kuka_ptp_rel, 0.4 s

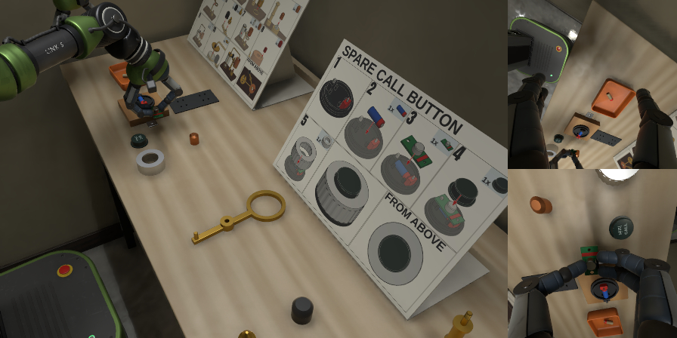R joints -29 -1 87 -30 -57 -130, 476 -55 52, 0 -1 -100, -98 19 -1, 12, tips 0 -15 129, 12 14 130, -12 14 130. L joints 1 -17 113 -15 -59 -157, 416 249 117, 0 0 -100, 94 35 0, 126, tips 0 75 145, 12 -74 147, -12 -74 147. Torso joints 790. Base. Camera 202 -907 683, 39 62 -68, 84 -54 0

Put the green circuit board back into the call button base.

R: PTP_REL {A1 -6.62, A2 5.53, A3 -6.57, A4 -0.23, A5 -0.61, A6 1.49}
R: GRIP(0.0)
